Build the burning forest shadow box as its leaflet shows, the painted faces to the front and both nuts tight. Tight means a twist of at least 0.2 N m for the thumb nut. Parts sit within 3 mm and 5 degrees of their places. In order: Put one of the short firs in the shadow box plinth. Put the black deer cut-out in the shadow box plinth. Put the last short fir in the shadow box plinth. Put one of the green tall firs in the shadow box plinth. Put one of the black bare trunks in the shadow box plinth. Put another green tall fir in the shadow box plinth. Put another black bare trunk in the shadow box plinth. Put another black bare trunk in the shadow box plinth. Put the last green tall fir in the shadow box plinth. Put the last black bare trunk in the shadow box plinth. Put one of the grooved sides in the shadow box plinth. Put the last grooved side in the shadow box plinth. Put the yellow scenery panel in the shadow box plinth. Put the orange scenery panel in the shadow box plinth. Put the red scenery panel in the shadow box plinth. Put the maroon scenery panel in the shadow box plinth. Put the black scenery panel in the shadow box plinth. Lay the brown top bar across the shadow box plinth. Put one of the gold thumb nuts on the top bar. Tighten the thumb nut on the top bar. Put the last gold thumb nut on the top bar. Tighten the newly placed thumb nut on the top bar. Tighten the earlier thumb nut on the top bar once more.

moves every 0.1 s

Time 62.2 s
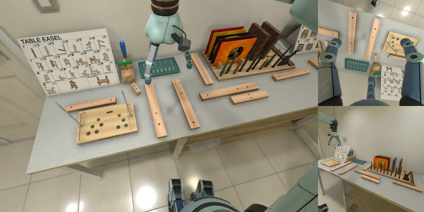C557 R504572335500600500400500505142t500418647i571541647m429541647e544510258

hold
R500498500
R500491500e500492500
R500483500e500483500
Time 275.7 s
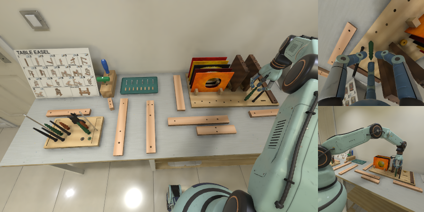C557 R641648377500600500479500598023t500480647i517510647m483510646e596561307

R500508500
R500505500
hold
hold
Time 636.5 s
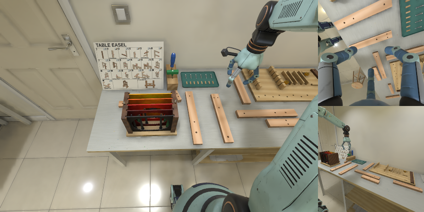C557 R585611356500600500576500565074t500455646i539523646m461522647e562516278

B502480500
B502479500
B503477500
B503475500
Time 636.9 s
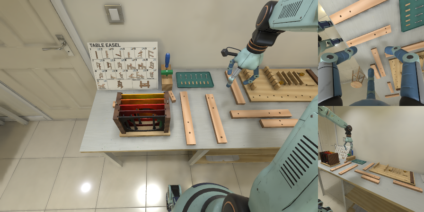C557 R585611356500600500576500565074t500455646i539523646m461522647e562516278

B503474500
B503473501
B503471501
B503470500
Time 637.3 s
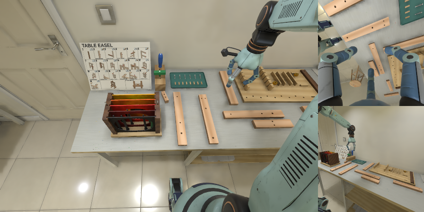C557 R585611356500600500576500565074t500455646i539523646m461522647e562516278

B504469500
B504468500
B504467500
B504466500
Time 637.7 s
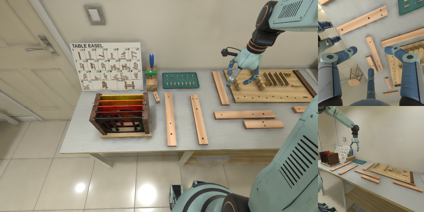C557 R585611356500600500576500565074t500455646i539523646m461522647e561516278

B504465501
B504465501
B504463500
B504463500
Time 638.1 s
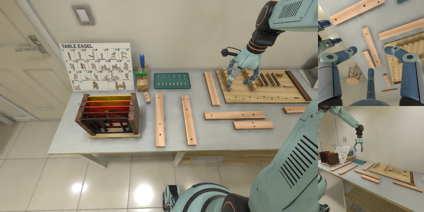C557 R585611356500600500576500565074t500455646i539523646m461522647e561516278

B504462501
B504461501
B504461500
B505460500
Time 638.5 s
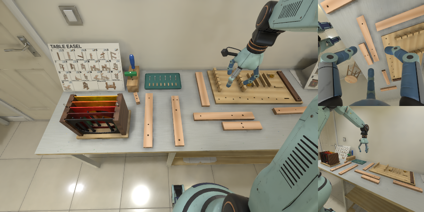C557 R585611356500600500576500565074t500455646i539523646m461522647e561516278

B505460500
B505460501
B505459501
B505459500
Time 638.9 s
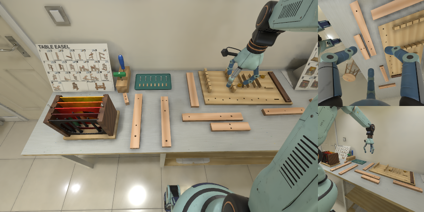C557 R585611356500600500576500565074t500455646i539523646m461522647e561516278

B504459500
B504459501
B505459501
B505459500
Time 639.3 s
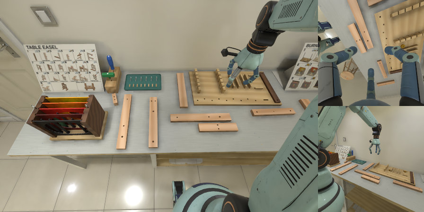C557 R585611356500600500576500565074t500455646i539523646m461522647e563517278

B505459500
B504459500
B504460501
B505460501
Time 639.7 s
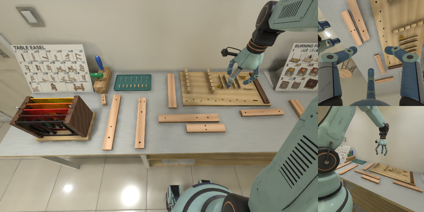C557 R585611356500600500576500565074t500455646i539523646m461522647e563517278

B505460500
B504461500
B504462500
B504463501
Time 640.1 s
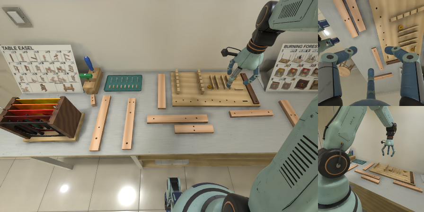C557 R585611356500600500576500565074t500455646i539523646m461522647e563517278

B505463501
B504463500
B504464500
B504465500
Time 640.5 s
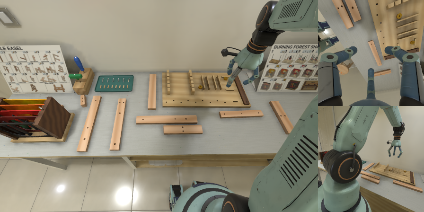C557 R585611356500600500576500565074t500455646i539523646m461522647e561517278

B504467501
B504468501
B504469500
B503470500
